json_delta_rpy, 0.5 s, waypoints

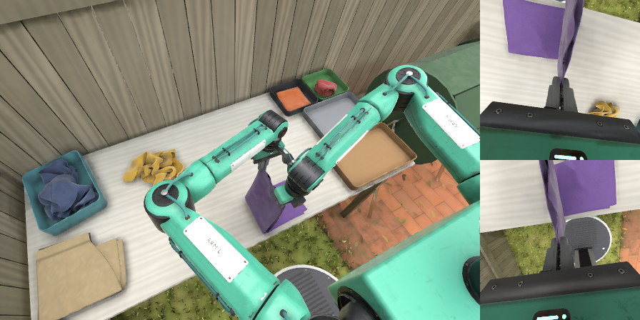R 408 66 274, 7 10 -99, 0 -99 -10, 3. L 558 64 275, -8 10 -99, 0 99 10, 3. Base. Camera 181 355 1067, 47 -25 -85, -44 -90 2

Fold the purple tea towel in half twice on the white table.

{"right": {"position": {"x": 0.3, "y": 19.5, "z": 79.5}, "rotation": {"roll": -11.0, "pitch": 0.2, "yaw": -0.1}, "grip": 0.02}, "left": {"position": {"x": 0.2, "y": 24.2, "z": 78.5}, "rotation": {"roll": -11.0, "pitch": -0.2, "yaw": 0.1}, "grip": 0.02}, "base": {"forward": 0.1, "left": 0.0, "turn_left": 0.0}}
